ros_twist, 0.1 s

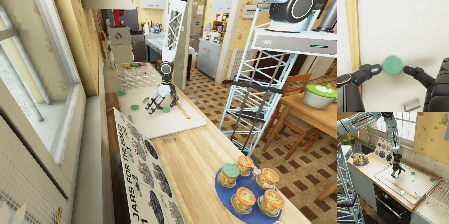R 348 -521 32, 0 0 -100, 79 -61 0, 53, tips 0 -39 162, 30 125 157, 0 37 164, -30 124 157. Camera 1113 -154 589, -75 -34 -57, -43 90 2

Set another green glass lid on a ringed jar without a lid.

twist: {linear: {x: 0.001, y: -0.003, z: -0.038}, angular: {x: 0.02, y: 0.02, z: 0.00}}
gripper: {position: 0.053}
thumb: {thumb_x: 0.000, thumb_y: 0.000, thumb_z: 0.000}
index: {index_x: 0.000, index_y: 0.000, index_z: 0.000}
middle: {middle_x: 0.000, middle_y: 0.000, middle_z: 0.000}
ring: {ring_x: 0.000, ring_y: 0.000, ring_z: 0.000}
